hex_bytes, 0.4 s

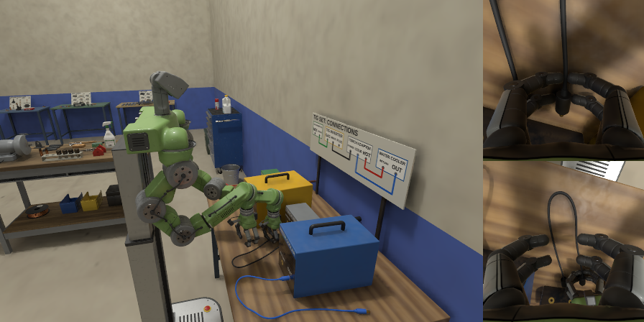R 7 772 1020, 0 100 0, -45 0 89, 38, tips 18 -27 131, 18 27 130, -18 27 130, -18 -27 131. L 143 874 1158, 0 100 0, -58 0 82, 4, tips 19 12 132, 18 -7 132, -18 -19 131, -18 20 131. Base. Camera 877, -1 35 94, 100 2 0

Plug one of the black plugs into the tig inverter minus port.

800800800800800800B42800800800800800800800800800800800800800800800800800800FFF8007CB7C880086E7A48008817C18007837C2800800800
